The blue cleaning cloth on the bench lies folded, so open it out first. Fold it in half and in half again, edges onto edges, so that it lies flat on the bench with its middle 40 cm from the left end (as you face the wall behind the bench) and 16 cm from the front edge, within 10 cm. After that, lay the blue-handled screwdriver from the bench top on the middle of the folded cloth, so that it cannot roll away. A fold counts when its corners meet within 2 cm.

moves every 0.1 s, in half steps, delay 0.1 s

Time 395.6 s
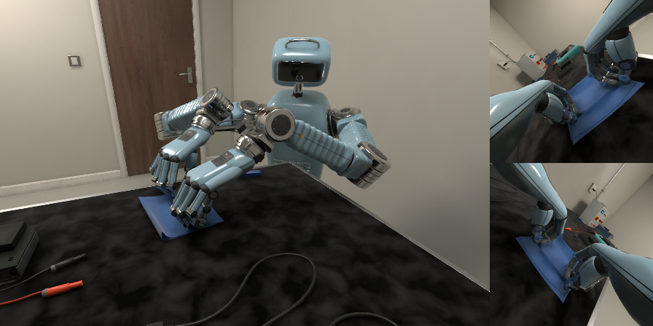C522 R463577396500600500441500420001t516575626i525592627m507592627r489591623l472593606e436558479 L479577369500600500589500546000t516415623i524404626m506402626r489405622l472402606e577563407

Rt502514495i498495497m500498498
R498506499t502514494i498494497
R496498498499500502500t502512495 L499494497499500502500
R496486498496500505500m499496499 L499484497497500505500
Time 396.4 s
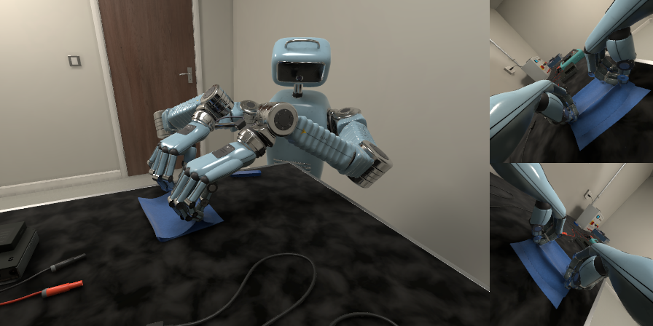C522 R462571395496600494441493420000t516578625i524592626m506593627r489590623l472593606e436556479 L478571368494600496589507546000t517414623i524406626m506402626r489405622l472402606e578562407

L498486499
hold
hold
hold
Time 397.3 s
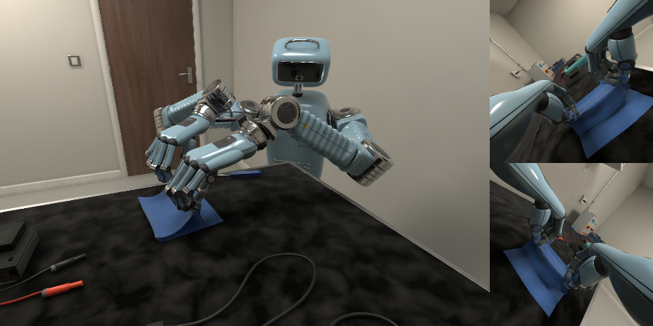C522 R461566395493599490440488421000t516578625i524592626m506593627r489590623l472593606e436555479 L478566367490599495588512545000t517414623i524406626m506402626r489405622l472402606e578561407

R513426495486508511500e517464477 L508426488492508518500e515478496
R516414494483510512500e521452474 L510414487491508520500
R519412493483510514500e520440481 L510412487491508520500
R517414492484508515500e521428488 L508412486492510518500
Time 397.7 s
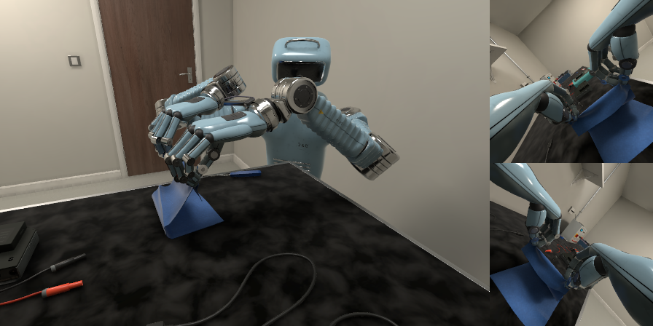C522 R464550393484597480438475426000t516578625i524592626m506593627r489590623l472593606e440547474 L479549364476597490588526539000t517414623i524406626m506402626r489405622l472402606e581557406

R515414491484508515500e526432488 L507414485492510518500
R514412493484510515500e527446484 L507412485493508521500
R519412493484510515500e532456477 L508414486493508521500
R519416491484508515500e533460476 L508416486493510521500
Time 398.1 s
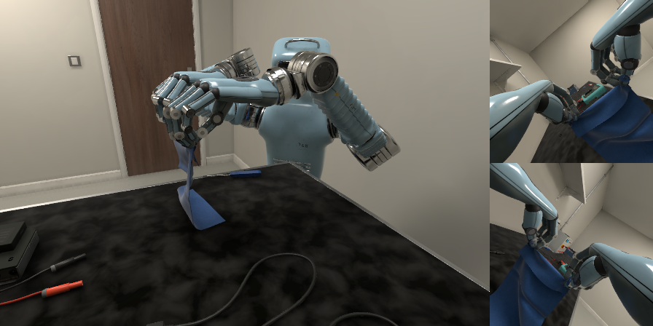C522 R466530390471591471436459435000t516578625i524592626m506593627r489590623l472593606e445533471 L480530361462591486586540531000t517414623i524406626m506402626r489405622l472402606e580551406

R517422492485508513500e533464480 L506420487493510521500
R511440494489508510500e526472486 L502440490495506515500
R508462497492506507500 L503462495498504508500
R514490502497504503500 L512492499498504504500
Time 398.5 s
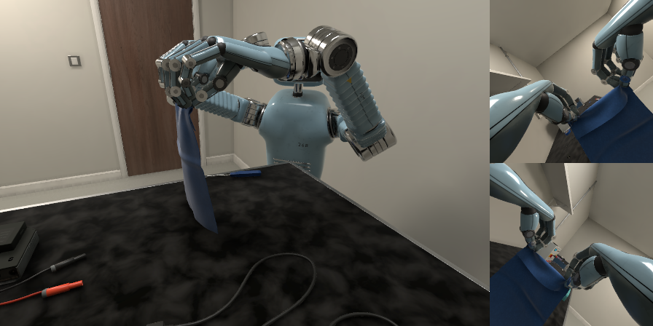C522 R469515388462585465436448443000t516579625i524592626m506593627r489590623l472593606e453525466 L480515358450585486582552524000t517414623i524406626m506402626r489405622l472402606e577545407

R526516505500504500500e515474500 L521514503500504500500
R542532508503506499500e525442514 L532534506502506496500
R553538513504508495500e539424516 L542540513501510494500
R561544517507508490500e551428508 L553544513502508490500
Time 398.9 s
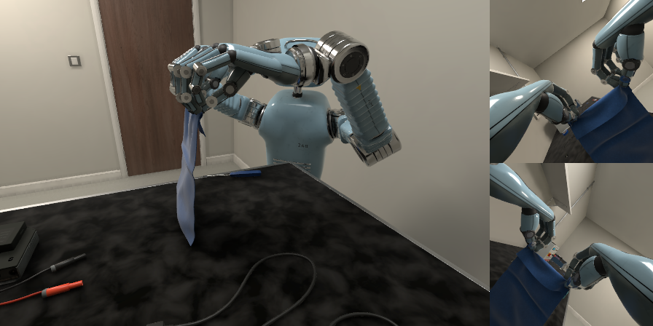C522 R476519390460586467434448445000t516579625i524592626m506593627r489590623l472593606e456519467 L485519359450586488584551520000t517414623i524406626m506402626r489405622l472402606e580548406

R566546519510506487500e554440503 L559546516504506486500
R566552519513504486500e552460493 L561554517503506484500
R565556517511502485500e548474487 L562558518504504482500
R561560515511500485500e547476489 L561562515504502482500
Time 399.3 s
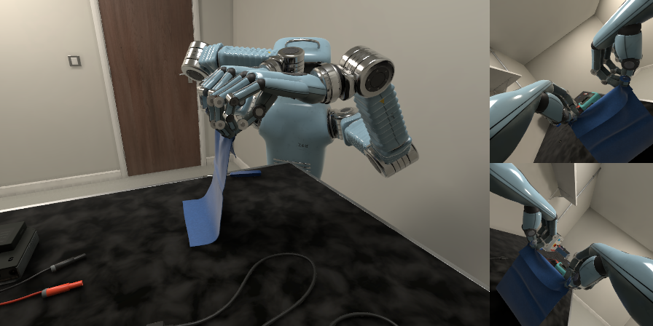C522 R490531394467591474428458445000t516579625i524592626m506593627r489590623l472593606e468506467 L498530363459591491589542517000t517414623i524406626m506402626r489405622l472402606e591555405

R561562515511500485500e549472494 L561564517504500482500
R561562517511500485500e554470498 L561566517504500482500
R561562517513500486500e555472499 L561566517505500480500
R559560516513500486500e554476498 L559562516505500480500
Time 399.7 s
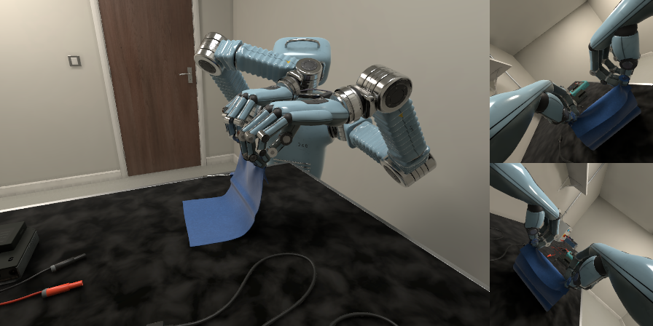C522 R504545397476595482424470443000t516579625i524592626m506593627r489590623l472593606e478500465 L512545366471595493594530518000t517414623i524406626m506402626r489405622l472402606e604561406

R555558514511500485500e544490491 L554558516505500480500
R550556512512500483500e527506484 L551556514505502480500
R546554510513500482500 L545556512506502478500
R543550511513498482500 L543552511506500478500
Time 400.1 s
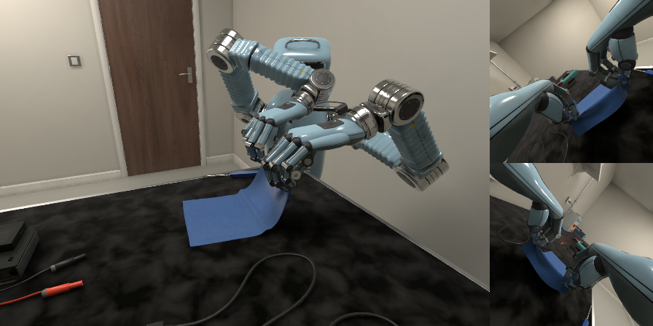C522 R517560401489599491421486441000t516579625i524592626m506593627r489590623l472593606e489499462 L526559370487599497597514519000t517414623i524406626m506402626r489405622l472402606e615566409

R542548513512498483500 L541550512505500480500
R533540509510500487500 L533540511503500484500
R522530504507500490500 L523530506501500487500
R505524503 L505524503
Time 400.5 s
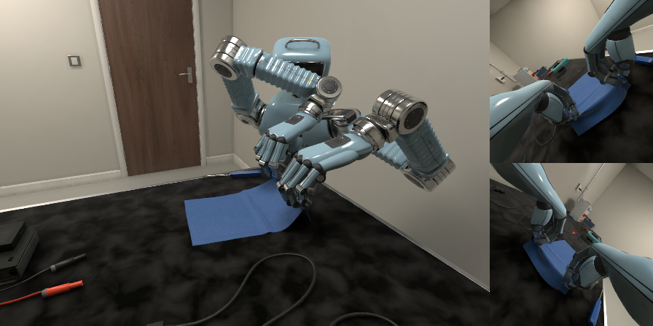C522 R525568403498600498420497440000t516579625i524592626m506593627r489590623l472593606e491502458 L533568372498600499598502519000t517414623i524406626m506402626r489405622l472402606e620567411

R489524499500500500500 L489524499500500500500
R479528497498500504500 L480528495500500504500
R478530496498500504500 L478530494500500504500
R484526497496500505500 L484528497499500506500
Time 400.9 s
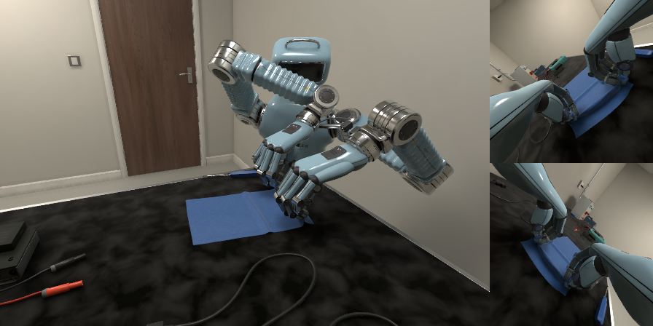C522 R523574402498600498420497440000t516579625i524592626m506593627r489590623l472593606e490505456 L531574371497600500598503519000t517414623i524406626m506402626r489405622l472402606e620569411

R492520498495500506500 L492522498498500508500
R499512502
R499508502499500502500 L500504500499500502500
hold
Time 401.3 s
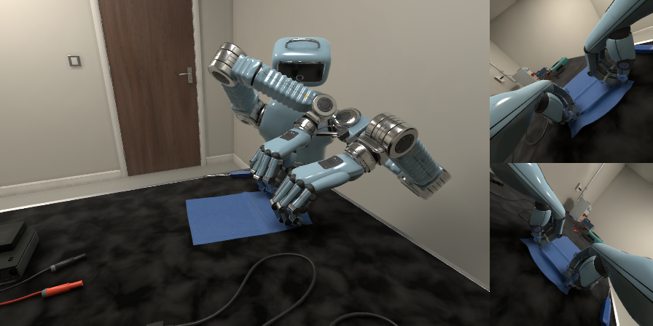C522 R521577402495600495420493440000t516579625i524592626m506593627r489590623l472593606e490507455 L529577371493600499598507519000t516414623i524405626m506402626r489405622l472402606e620573412

hold
R504508502 L506504501t501496498
R509508504t501504499i501500500m500502500r500506500l500506501 L510504502t500502501i500498500m500497500r499495501l500495500
R515508505t501494502i501512501m500513500r500512501l500517501 L514504502t500511504i501488501m500489501r499487501l500487501
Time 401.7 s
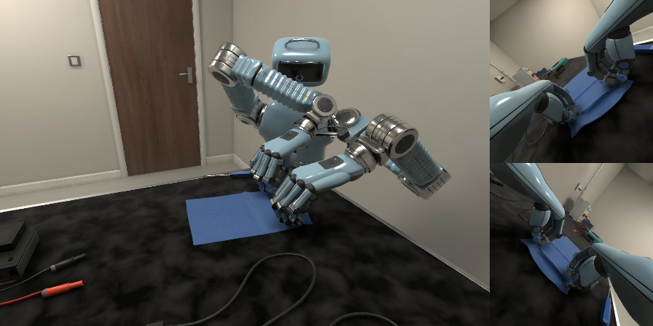C522 R521577402495600495420493440000t516580625i524593626m506593627r489590623l472593606e490507455 L529577371493600499598507519000t517413623i524405626m506402626r489405622l472402606e620574413

R519508507t500484502i501521501m500520500r500518500l500522500 L518504504t500521505i502482502m500484501r500487501l501486501
R519506507t501483502i500520501m500518500r500514500l500517499e521496498 L517504506t500518503i500482501r500487500l501486500
R517506506t500483500r500513499l501511498 L517506506t500515501i500488500r500490499l500490499
R520506505t500486500i500504500r500509499 L521508503t500512500i499496500
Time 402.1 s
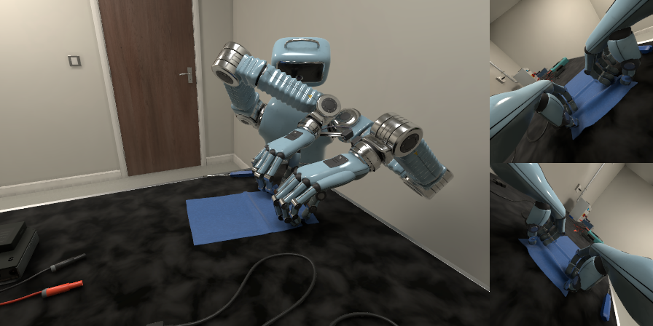C522 R524577403495600495420493440025t517572625i525613627m506613627r489608623l472615607e493507455 L532577372493600498598507519024t517427625i525386627m506387627r489390623l473386607e623574413

R520506505t501493500 L521506503t501505499
R520506505 L520506505t501504500i500501500
R518504504t502501501 L518506504t501502500i500501500
R518504504t501497502 L518504504t501502501
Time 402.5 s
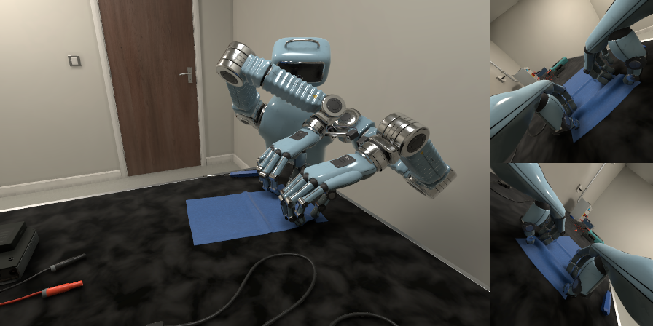C522 R528577404495600495420493440032t517567623i525615627m506615627r489616622l473619606e496507454 L536577373493600498598507519029t518431624i525385627m506386627r488385622l472382606e626574415

R518504504t501497501 L515504505t500503500
R517504506t501498501 L515504505
R515502505t501498500 L514500504
R510488502t500500501 L510486502t499502501
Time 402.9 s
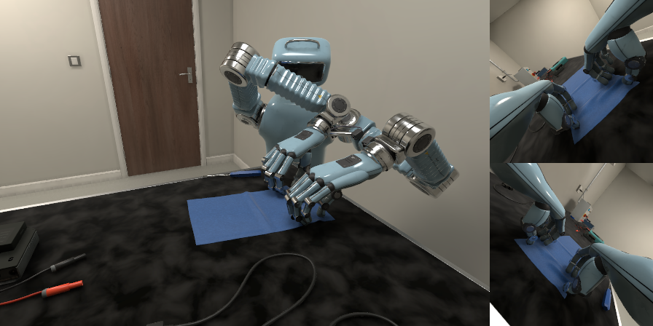C522 R531577405495600495420493440030t518569624i525615627m506615627r489616622l473619606e498507453 L539577374493600498598507519030t518432623i525385627m506386627r488385622l472382606e628575416

R504470502t500498500 L506468501
R495452497500498500500t499499502 L501450503500498500500t499502503
R484448492500492500500t498501502i500495500m500495500r500495500l500495500 L497446507500492500500t499501503i500505500m500504500r500504500l500505500
R467464485500480500500t498501502 L498464510500482500500t499501501
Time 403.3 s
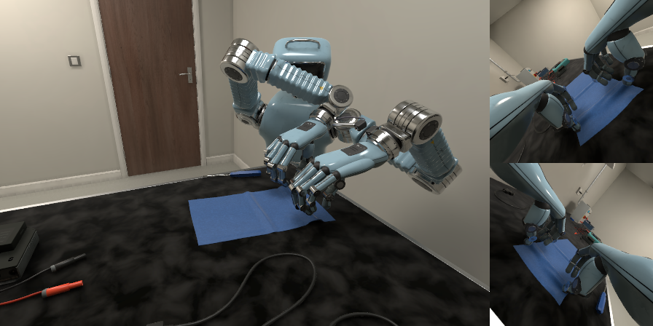C522 R531570404495600496421493439032t518566625i525615627m506615627r489616622l473618606e498504455 L540570374493600499598507520034t517436628i525385627m506386627r488385622l472382606e628571416

R455484477502470501500t499503499m500496500 L499484511500470500500t500496498r500504500
R449494472503466499500t500502498e417500528 L501494512503464499500
R446498469501464498500e412506532 L502498514503464499500t500497499
R445498470501464498500 L502500514501466498500
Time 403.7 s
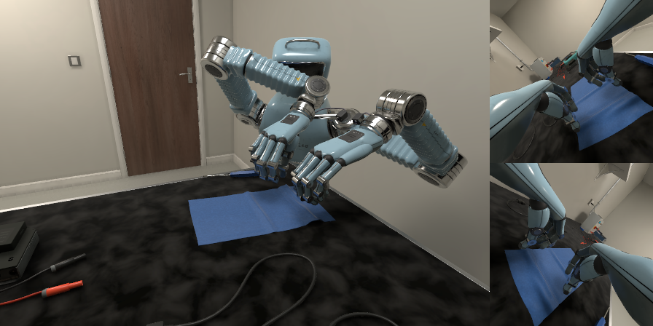C522 R521566399496600496437494423026t516568627i525611627m506610627r489611622l473614606e484503460 L540566376494600498591506542027t516433627i525390627m506389627r488389622l472386606e632567417

R446498469503466499500 L502500514501466498500
R446498469501466498500 L502498514503464499500
R445498470501464498500 L502498514503464499500
R445500470501464498500 L500498513503466499500
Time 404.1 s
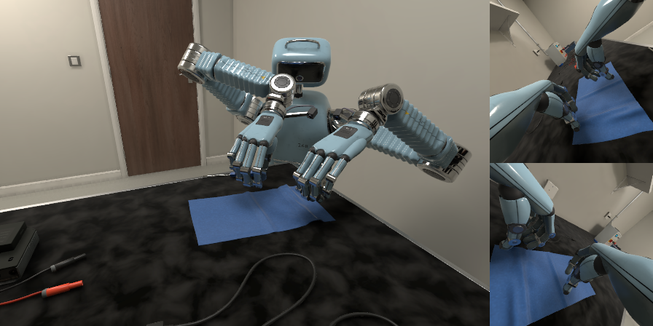C522 R510566392498600497460496409027t516567627i525610627m506610627r489611622l473614606e465507468 L541566379496600498576505565027t516433627i525390627m506389627r488389622l472386606e634564418

R446498469501466498500e439526542 L502500514503466499500
R446498469501466498500e448524542 L502500514501466498500
R446498469501464498500 L502498514501464498500
R444502468503464499500 L500500513503464499500
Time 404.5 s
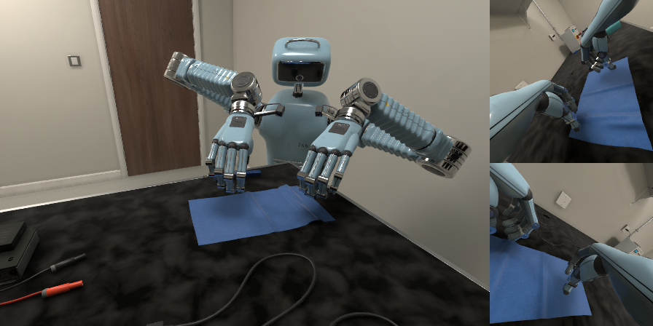C522 R498566385499600498486498401027t516567627i525610627m506610627r489611622l473614606e451513477 L542566382497600497556504583026t516433627i525390627m506389627r488389622l472386606e631560416

R444498468501466498500 L500498513503466499500
R446496469501466498500 L502498514501466498500e464470483
R448498469501466498500 L500498513501466498500e466458487
R454498475500472500500 L500500513503466499500e466456489
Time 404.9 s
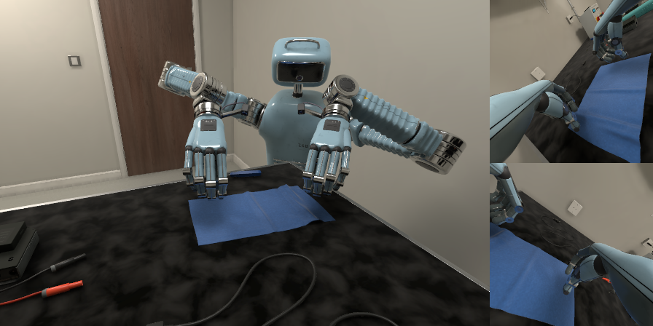C522 R486566378500600500513500401027t516567627i525610627m506610627r489611622l473614606e444519482 L542566385498600498532503595026t516433627i525390627m506389627r488389622l472386606e624555412

R465498480498478499500 L502500514503464499500e459458488
R483498490498488499500 L502498514503464499500e457458489
R495500497 L500498513503466497500e464440497
L502498514502466496500e468416507
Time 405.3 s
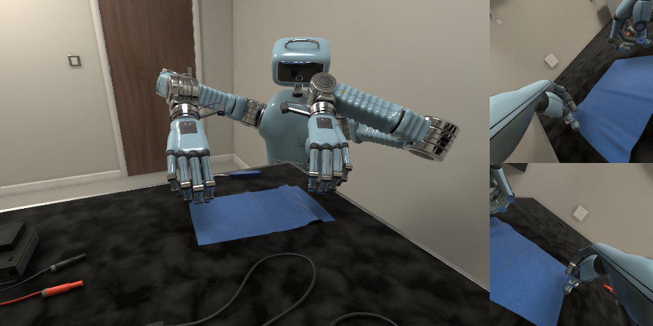C522 R480566374501600500526500403027t516567627i525610627m506610627r489611622l473614606e442525481 L542566388498600499506501600026t516433627i525390627m506389627r488389622l472386606e616546409

L502496514501466498500e472410513
Re500500500 L503498512502466501500e470420517
L503498512503470499500e468434516
L503498508501482498500e477460511
